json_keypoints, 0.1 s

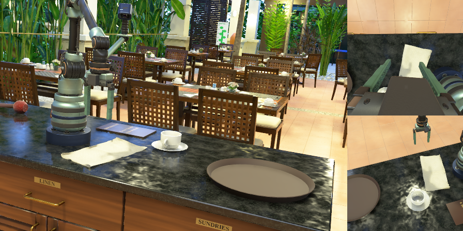R 252 -193 182, 1 -1 -100, -99 10 -1, 80. Camera 968 -1354 492, -35 91 -21, 92 37 8
{"arm": {"points": [251.3, -192.0, 302.1, 302.0, -197.8, 182.5, 202.5, -187.7, 181.6]}}

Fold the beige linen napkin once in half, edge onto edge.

{"done": true}
